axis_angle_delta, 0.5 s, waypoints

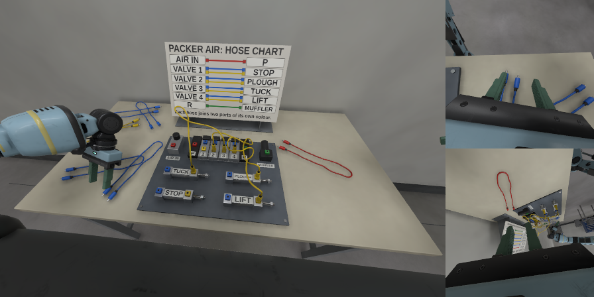R 464 -519 252, 26 70 -67, -94 34 0, 25. L 376 445 61, -63 19 -75, 29 96 0, 53. Base. Head 5 50. Camera 176 7 520, 64 6 -76, 9 -100 0

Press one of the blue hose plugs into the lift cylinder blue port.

right position: 0.0 0.0 0.0
left position: 0.0 0.0 0.0; rotation: -0.77 -0.45 -0.45 0.1; gripper: 2.5
